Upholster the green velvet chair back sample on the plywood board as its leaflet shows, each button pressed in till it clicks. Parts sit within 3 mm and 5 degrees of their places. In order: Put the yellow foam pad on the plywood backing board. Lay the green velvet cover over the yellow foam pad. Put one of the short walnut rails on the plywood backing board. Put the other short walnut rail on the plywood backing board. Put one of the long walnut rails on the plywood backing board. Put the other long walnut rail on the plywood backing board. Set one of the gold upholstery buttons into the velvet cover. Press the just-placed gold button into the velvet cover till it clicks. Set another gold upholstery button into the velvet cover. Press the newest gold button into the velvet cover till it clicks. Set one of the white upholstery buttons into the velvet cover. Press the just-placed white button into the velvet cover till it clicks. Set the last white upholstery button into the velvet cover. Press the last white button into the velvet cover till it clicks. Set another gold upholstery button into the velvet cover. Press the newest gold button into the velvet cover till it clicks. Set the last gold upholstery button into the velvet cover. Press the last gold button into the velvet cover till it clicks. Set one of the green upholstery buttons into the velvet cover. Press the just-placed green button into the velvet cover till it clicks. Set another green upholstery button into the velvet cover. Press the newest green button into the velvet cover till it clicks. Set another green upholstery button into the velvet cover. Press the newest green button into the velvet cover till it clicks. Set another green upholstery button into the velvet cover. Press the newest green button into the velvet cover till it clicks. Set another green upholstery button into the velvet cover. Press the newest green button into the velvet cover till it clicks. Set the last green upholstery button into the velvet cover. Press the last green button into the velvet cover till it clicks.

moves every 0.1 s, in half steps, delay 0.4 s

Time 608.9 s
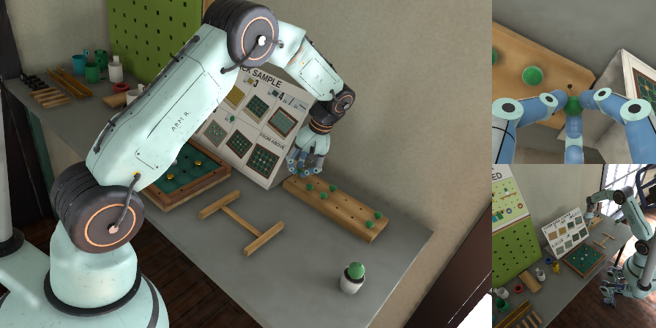C536 R558648456487599509428484567015t500484646i513507646m486508646e503546406

R413496459
R406500472
R400500492
R398498510
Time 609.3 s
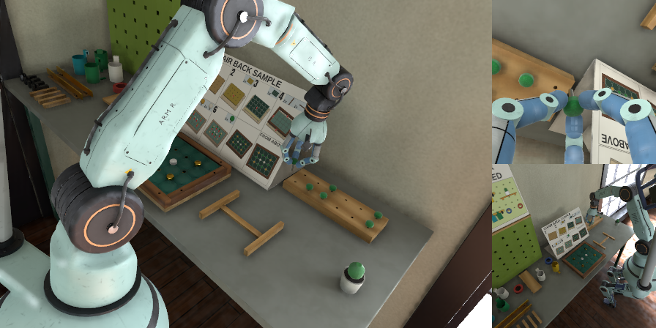C536 R546640448487599509428484567015t500484646i513507646m486508646e492535399

R402496524
R407496532
R409498540
R409502548
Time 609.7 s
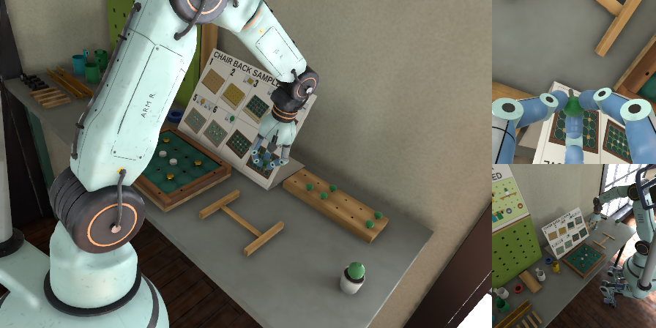C536 R524640446487599509428485567015t500484646i513507646m486508646e479527394

R413502553
R415500557
R415500559
R417500557
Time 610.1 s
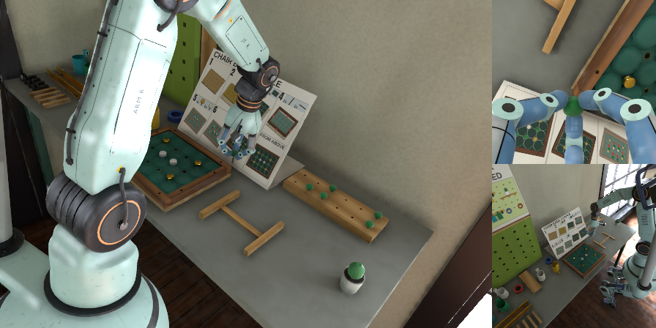C536 R504639454487599508428485567015t500484646i513507646m486508646e472525393

R415500557i486494492m515490491
R413502559
R419512555
R433526547
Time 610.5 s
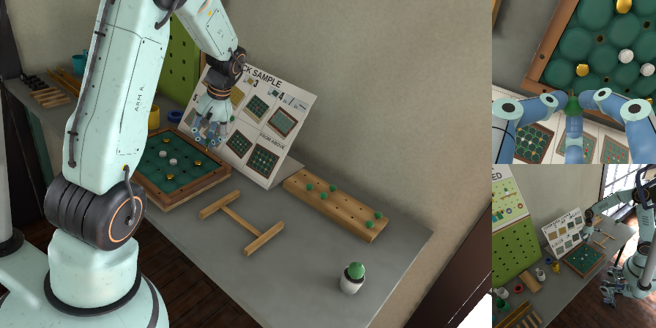C536 R488640465487599508427485567014t500484646i513507646m486508646e469525395

R453540533
R476548518
R492540504
R500520500
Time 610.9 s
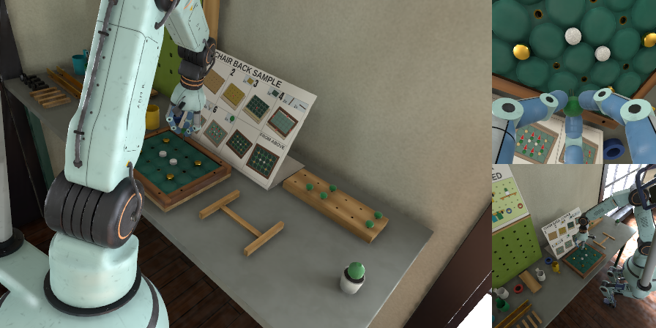C536 R468642478487599508427485567014t500484646i512507645m486508646e466528404

hold
hold
hold
R500504500500500496500
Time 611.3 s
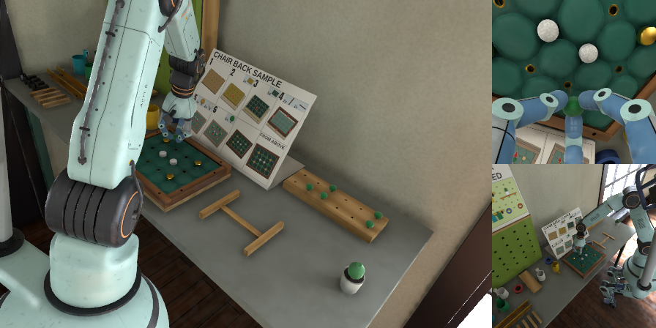C536 R465650480487599508428485567014t500484646i512507645m486508646e466531409

R500510500500500492500
R498520500500500492500
R500528500
R502532500
R502530502
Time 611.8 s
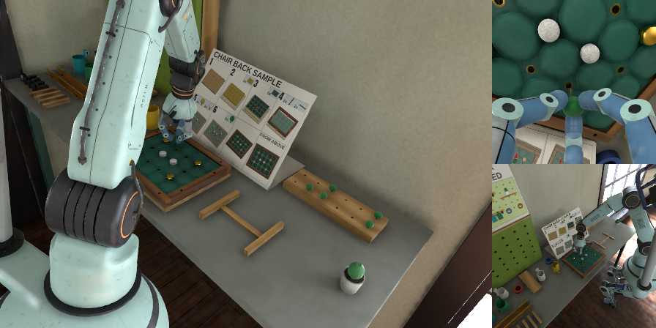C536 R465651480489599509427486567014t500484646i512507645m486508646e465532410

R500518500
hold
R500500500
hold
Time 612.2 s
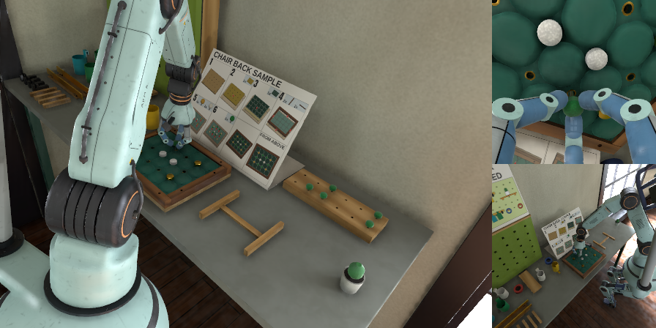C536 R465657480491599509427488567014t500484646i512507645m486508646e466534414

Rt500509496i490495495m512492493
Rt500503499i496498499m504497498
Rt500499500i501501500m499501500
Rt500497500i503502500m497502500
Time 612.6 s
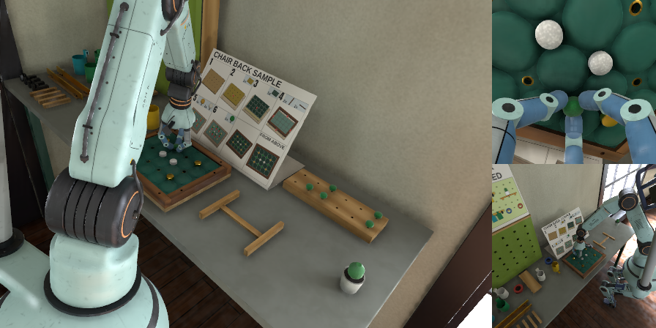C536 R465658480491599509427488567014t500484646i512507645m486508646e466534414

Rt500496500m497502500
Ri502501500
Ri503502500
Rt500499500m499501500
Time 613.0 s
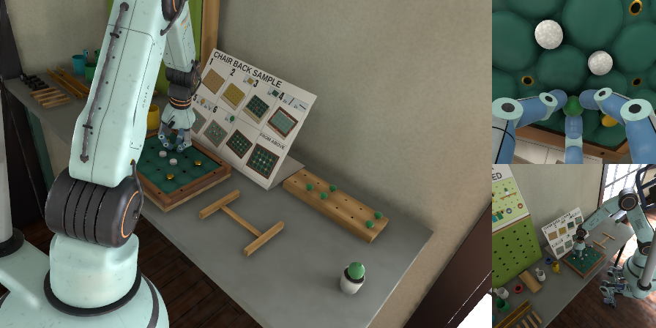C536 R465658480491599509427488567018t500483646i514507646m484509646e466534414

R500498500
R496486504498500498500
R490476510494500494500t500499500i501501500
R482484516490500490500
R480496520488500488500i501501500m499500500
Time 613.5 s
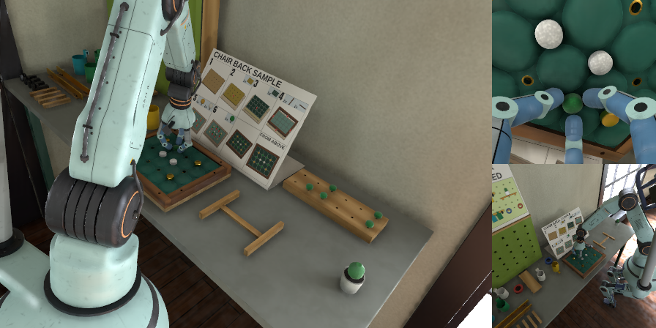C536 R465658480491599509427488567024t500480646i517510646m482510646e466534414

R486510516490500492500i501500501
R492518508496500496500
R496514502
Rt500499501
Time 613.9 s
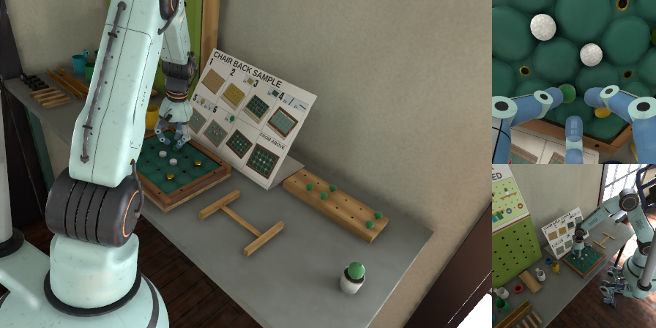C536 R463655483497600503426495568026t500479646i518511646m482511646e463535416

hold
Rt500499502
R500504500t500498502
R500480500
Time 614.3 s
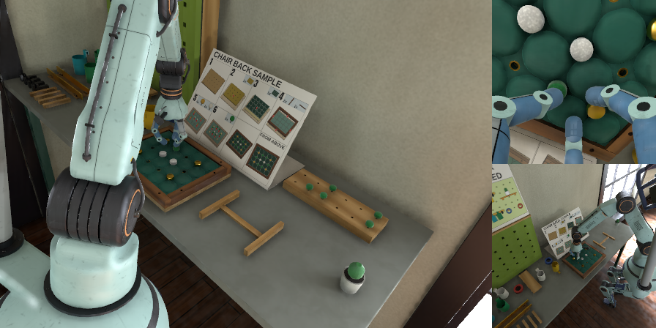C536 R462656484500600500426500568027t500479645i519511647m481511646e462537418

R508454494500502502500
R538452475500504500500t500500499
R569472451500508500500t500501499
R585490441500510502500
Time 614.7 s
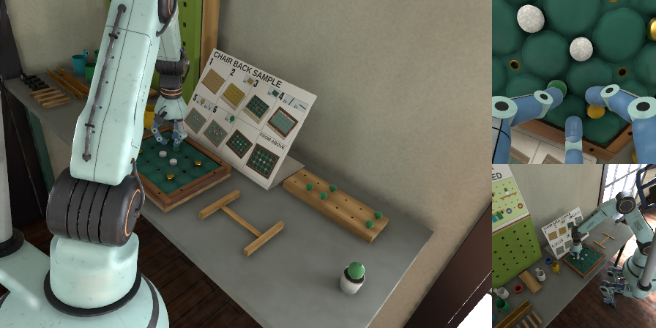C536 R461656484500600500426500568028t500478647i519511647m481511646e462537418

R589496437500508500500
R585496437500508500500
R585496437500510498500
R585500439498510498500
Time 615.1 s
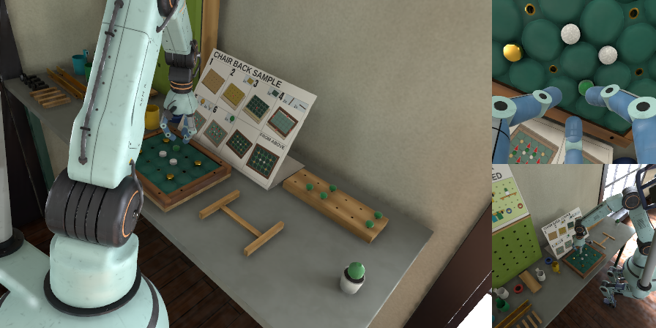C536 R474648475500600500430499571028t500478647i519511647m481511646e466531408

R583502441498510498500
R587502443498510500500
R589500443498508500500
R591500448500508498500
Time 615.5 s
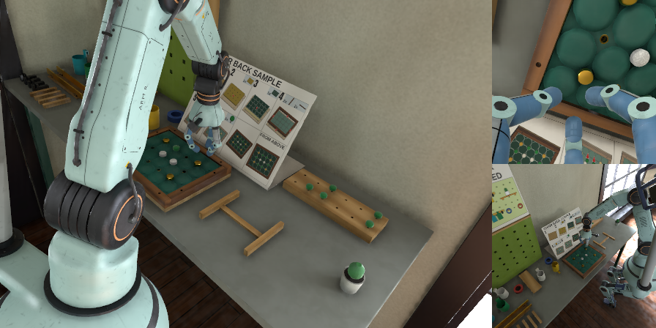C536 R493647462500600501435499576028t500478646i519511647m481511646e470527400

R595502452500510498500
R597504456498510498500
R599504462498510498500
R600500472498510498500
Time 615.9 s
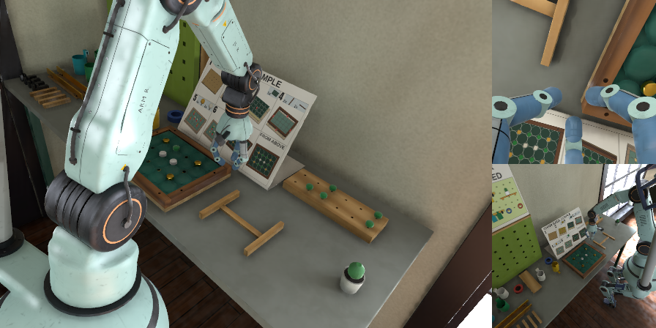C536 R512647449499600501440499580028t500478646i519511647m481511646e475527396

R604498486500510498500
R606500508500508498500
R604502526498508498500
R597504538498508498500
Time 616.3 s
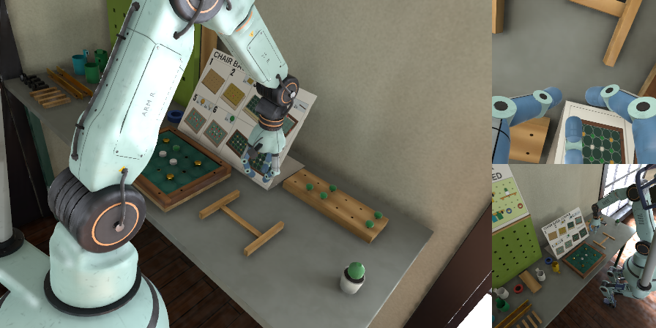C536 R534648441499600500447499585028t500478646i519511647m481511646e483530397

R589512540500506498500
R562532529502504498500
R532548517
R512550506
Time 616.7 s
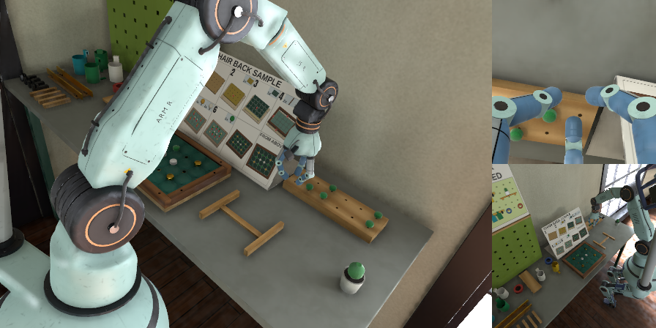C536 R556648445499600500452500588028t500478646i519511647m481511646e496539403

R502542502
R498526500
hold
hold
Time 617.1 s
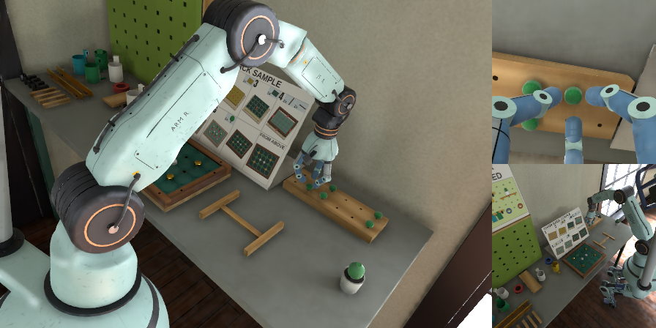C536 R565657449500600500454500589028t500478646i519511647m481511646e505548407

hold
Rt500505500i495498500m504498500
hold
Rt500505500i495497500
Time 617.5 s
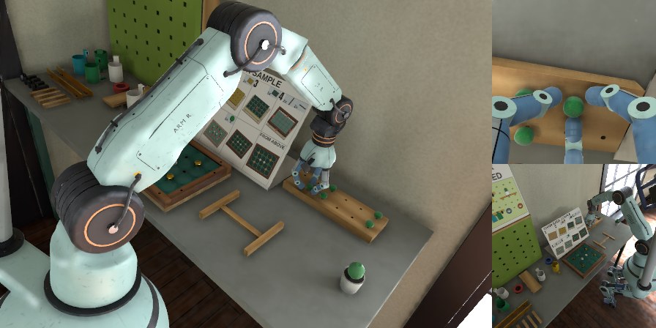C536 R565660449500600500454500589028t500478646i519511647m481511646e505549408

Rt500505500i495497500m504498500
Rt500505500i495497500m504498500
Rt500501500i498499499m501499500
Rt500505497i492495495m507496496
Rt500510494i486492491m513492492
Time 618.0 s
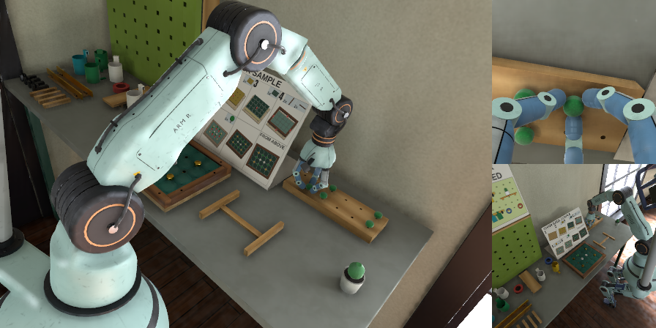C536 R565660449500600500454500589019t500483647i515509647m484509646e505549408

Rt500513493i484490490m517491490
Rm516491491
R500486500
R500462500t500511494m515491491
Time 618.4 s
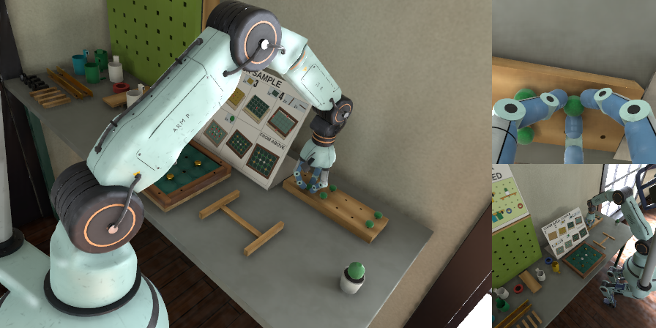C536 R565660449500600500454500589016t500484647i513508647m485508647e505549408

R492440498i484492491
R478428494
R454438485
R426468477
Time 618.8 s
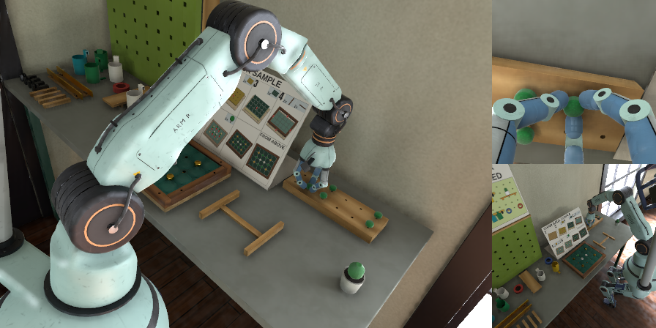C536 R565658449500600500454500589014t500485646i513507646m486508646e504547407

R406492478498498502500
R398502486498496502500
R398502498
R398500512500498502500
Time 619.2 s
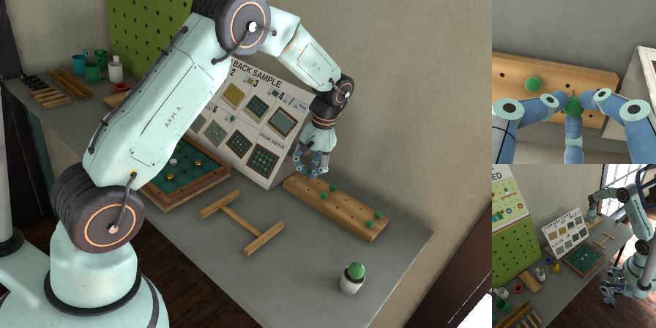C536 R558645447501600501454500589014t500485646i512507646m486508646e494537402

R398500524500496502500
R399502530
R403502534500498502500
R407502538500498502500
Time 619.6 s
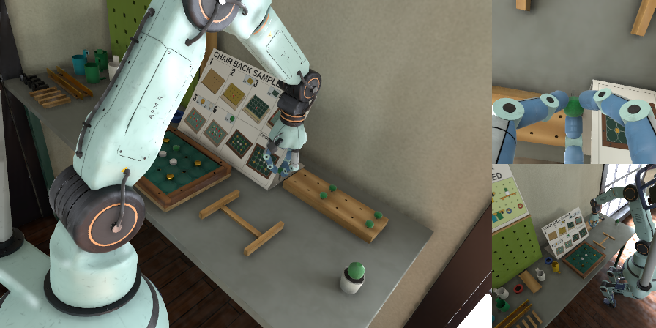C536 R539645445501600500452500588014t500485646i512507646m486508646e485531398

R409500542500496502500
R409500546
R409500546500498502500
R405500546
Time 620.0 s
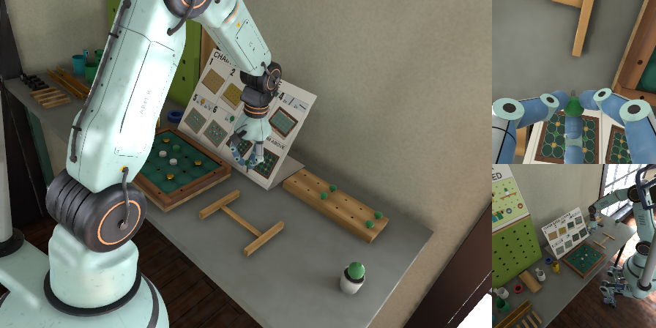C536 R517645451500600500450500587014t500485646i512507646m486508646e476527397

R407500546502496500500
R411500547
R425510539500498502500
R452530525
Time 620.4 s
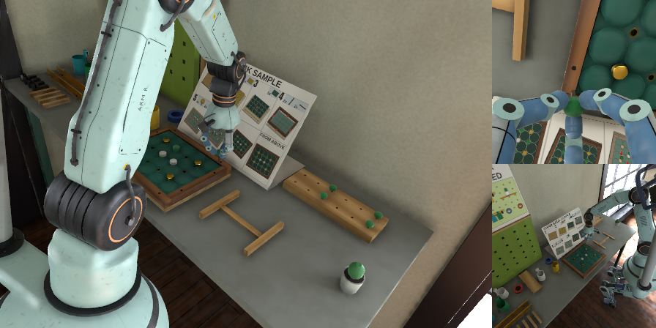C536 R494645462500600500449501586014t500485646i512507646m486508646e469527400

R476534514
R490518506
R498504500
hold
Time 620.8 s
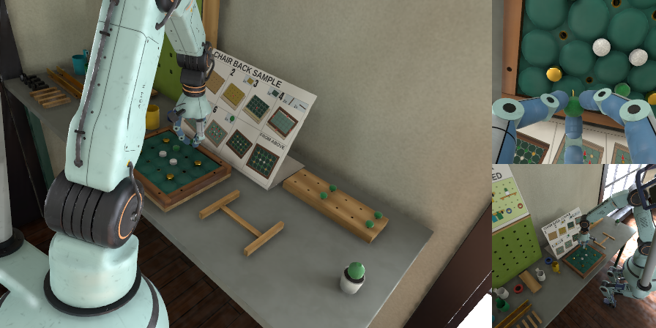C536 R476646471501600500447501585014t500485646i512507646m486508646e466529405

hold
hold
R500508500
R502518502
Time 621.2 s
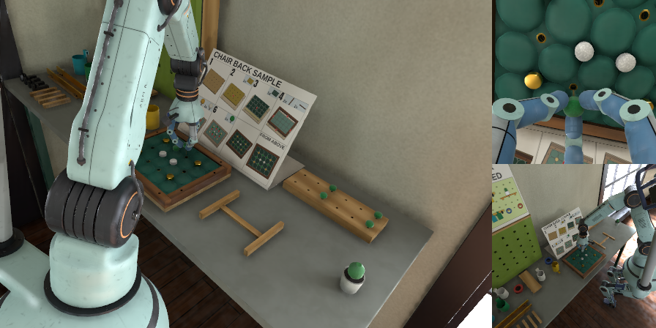C536 R474650472500600500447500585014t500485646i512507646m486508646e466530407

R502524502
R500526500
R498528498
R500526500
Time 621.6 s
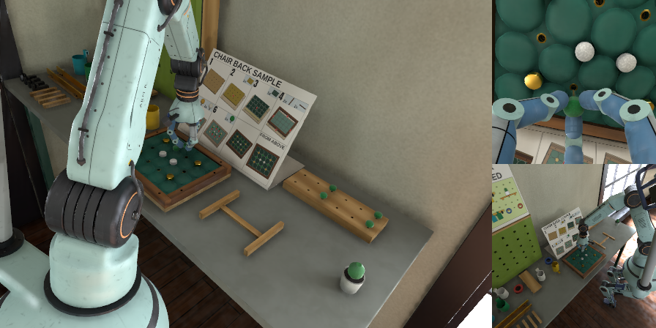C536 R474651472500600500447500585014t500485646i512507646m486508646e466531408

R500516500
hold
hold
Rt500508496i488494493m512493493
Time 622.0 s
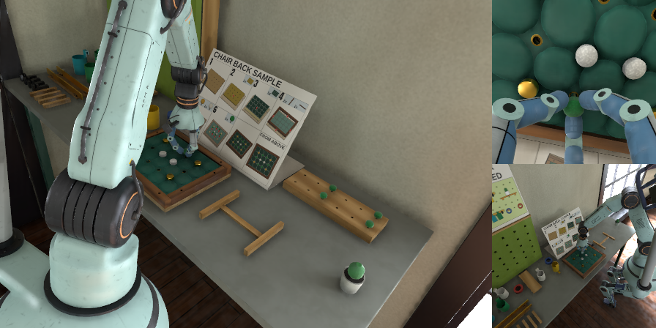C536 R474657472500600500447500585014t500485646i512507646m486508646e467533412

Rt500503499i496498498m504498498
Rt500499500i501501500m499501500
Rt500497500i503502500m498502500
Rt500496500i504502500m497502500
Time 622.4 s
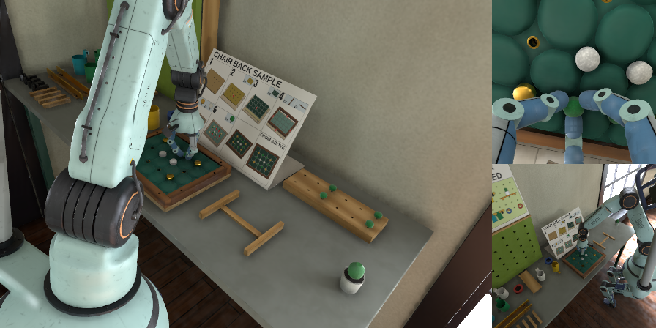C536 R474658472500600500447500585014t500485646i512507646m486508646e467533412

hold
Rt500497500
Rt500497500i503502501
R500498500i503502501
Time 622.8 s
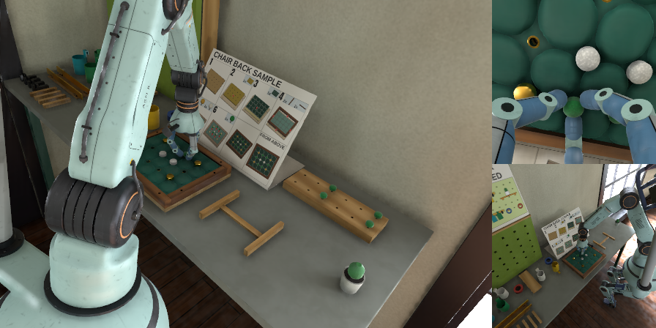C536 R474658472500600500447500585019t500483646i514508646m483510646e467533412

R498488504i504502501
R494478510
R488484518t500500501i502501500
R486498524t500499501
R492512518
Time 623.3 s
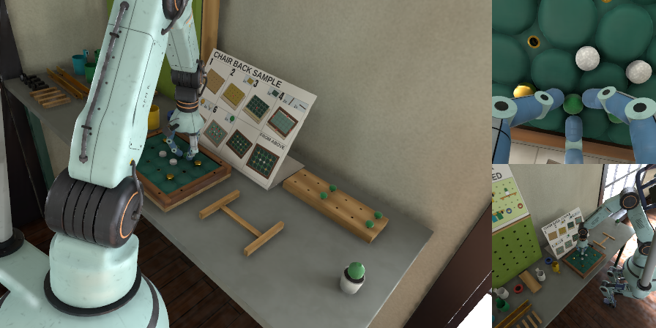C536 R474657472500600500447500585025t500479646i517510646m482510646e467533411

R498516508
R500512502
Rt500499501
hold
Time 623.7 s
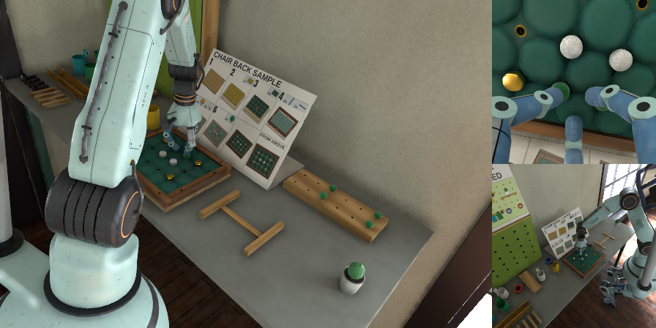C536 R472656476500600500447500585027t500479646i519511646m482511646e466534413

hold
R502478498
R510450490
R541452469
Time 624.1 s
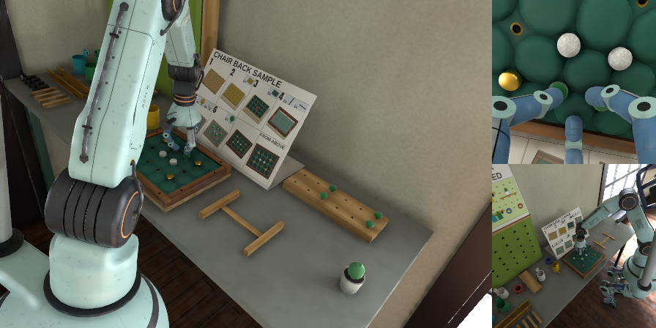C536 R472656476501600499447501585027t500479646i519511646m481511646e466534414

R573474449
R589488441500502500500
R589496439500504500500
R591500440
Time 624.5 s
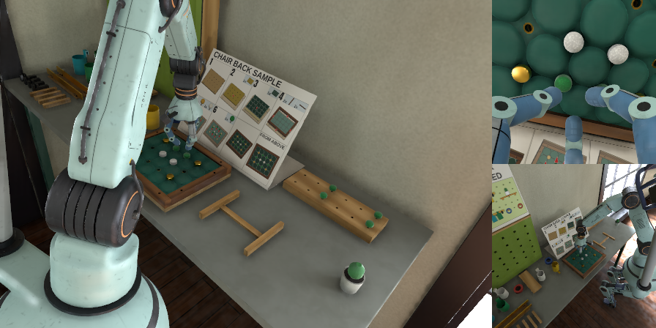C536 R475649473500600500447500585027t500478647i519511646m481511646e466530407

R593500442
R595500448498502498500
R597502452498504498500
R597500460
